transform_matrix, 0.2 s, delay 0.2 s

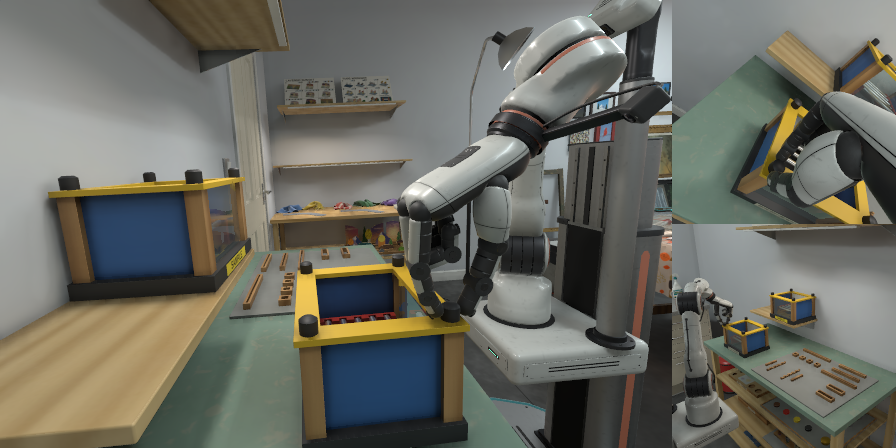R 447 455 177, 2 -1 -100, 100 -1 2, 6, tips 22 46 177, 22 84 178, 10 64 89, -14 61 79, -31 59 72. Base. Camera 599 813 342, -7 -98 -18, -100 8 -5
matrix: 0.008 1.000 0.023 0.447 1.000 -0.008 -0.008 0.455 -0.007 0.023 -1.000 0.177; gripper: 0.006; thumb: 0.022 0.046 0.177; index: 0.022 0.084 0.178; middle: 0.010 0.064 0.089; ring: -0.014 0.061 0.079; little: -0.031 0.059 0.072
base: 0.000 0.000 0.000

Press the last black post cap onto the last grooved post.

matrix: 0.007 1.000 0.023 0.447 1.000 -0.007 -0.007 0.456 -0.007 0.023 -1.000 0.175; gripper: 0.000; thumb: 0.023 0.057 0.174; index: 0.024 0.072 0.175; middle: 0.009 0.064 0.089; ring: -0.015 0.061 0.079; little: -0.030 0.059 0.073
